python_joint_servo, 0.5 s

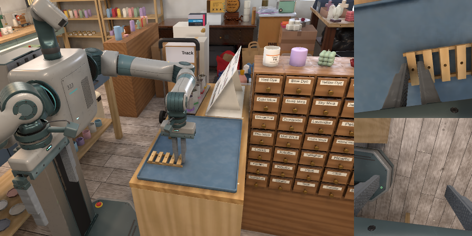R joints 103 94 -70 135 -66 113 -134, 306 -472 238, 0 0 -100, 0 -100 0, 128. L joints 79 13 -85 104 80 -94 -4, 522 -36 27, 0 -1 -100, -100 7 0, 18. Torso joints 687. Camera 703 -872 715, -18 85 -50, 98 18 -6
right.servo_j([1.803, 1.636, -1.229, 2.360, -1.153, 1.975, -2.334])
right.gripper.move(0.128)
left.servo_j([1.383, 0.226, -1.489, 1.817, 1.398, -1.645, -0.065])
left.gripper.move(0.018)
torso.move(0.687)

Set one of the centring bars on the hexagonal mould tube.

left.servo_j([1.399, 0.227, -1.475, 1.823, 1.419, -1.660, -0.060])
left.gripper.move(0.000)
